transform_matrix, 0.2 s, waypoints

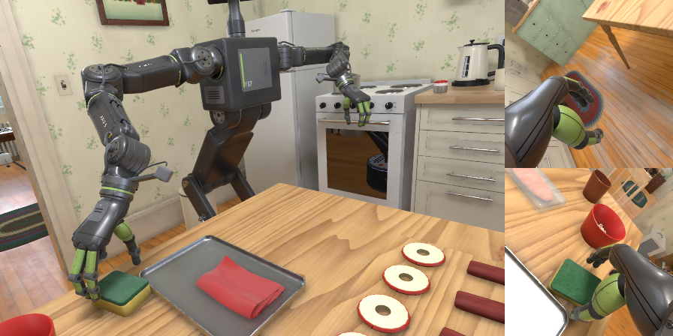R 363 -711 52, 1 1 -100, 30 -95 0, 84, tips 15 -3 124, 24 96 126, 6 96 125, -10 40 66, -21 39 59. L 369 220 151, 0 1 -100, -95 30 0, 47, tips 15 -16 124, 24 -78 125, 6 -78 125, -10 -40 66, -21 -39 59. Camera 895 -858 383, -68 67 -31, 72 68 -10
right matrix: 0.955 0.297 0.013 0.363 0.297 -0.955 0.005 -0.711 0.014 -0.001 -1.000 0.052; gripper: 0.084; thumb: 0.015 -0.003 0.124; index: 0.024 0.096 0.126; middle: 0.006 0.096 0.125; ring: -0.010 0.040 0.066; little: -0.021 0.039 0.059
left matrix: -0.300 -0.954 0.005 0.369 -0.954 0.300 0.005 0.220 -0.006 -0.003 -1.000 0.151; gripper: 0.047; thumb: 0.015 -0.016 0.124; index: 0.024 -0.078 0.125; middle: 0.006 -0.078 0.125; ring: -0.010 -0.040 0.066; little: -0.021 -0.039 0.059

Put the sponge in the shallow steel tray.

right matrix: 0.955 0.298 0.001 0.362 0.298 -0.955 0.004 -0.712 0.002 -0.004 -1.000 0.039; gripper: 0.083; thumb: 0.015 -0.002 0.124; little: -0.022 0.039 0.059
left matrix: -0.300 -0.954 0.005 0.369 -0.954 0.300 0.004 0.220 -0.005 -0.003 -1.000 0.151; thumb: 0.015 -0.015 0.124; ring: -0.010 -0.040 0.065; little: -0.021 -0.040 0.058
